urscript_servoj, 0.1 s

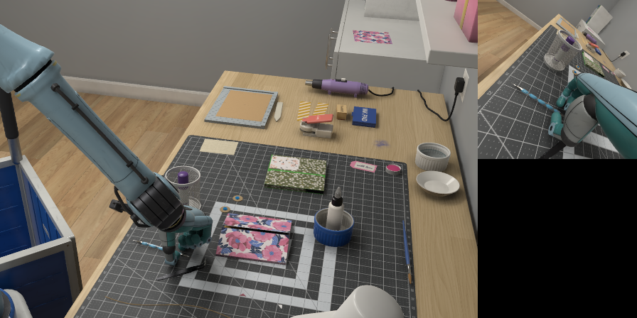R joints -58 -3 22 123 62 39 -118, 380 432 1, 0 0 -100, -58 82 0, 5, tips 21 40 128, 21 73 129, 8 52 89, -12 48 79, -26 46 71. Camera 1239 8 814, -72 47 -51, 54 84 3
servoj([-1.0103, -0.0518, 0.3897, 2.1541, 1.0761, 0.6804, -2.0576])
rq_move(244)
set_thumb([0.021, 0.040, 0.128])
set_index([0.021, 0.073, 0.129])
set_middle([0.008, 0.052, 0.089])
set_ring([-0.012, 0.048, 0.079])
set_little([-0.026, 0.046, 0.071])

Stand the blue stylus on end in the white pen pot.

rq_move(253)
set_thumb([0.021, 0.042, 0.128])
set_index([0.022, 0.068, 0.129])
set_middle([0.007, 0.052, 0.089])
set_ring([-0.013, 0.048, 0.079])
set_little([-0.025, 0.046, 0.070])
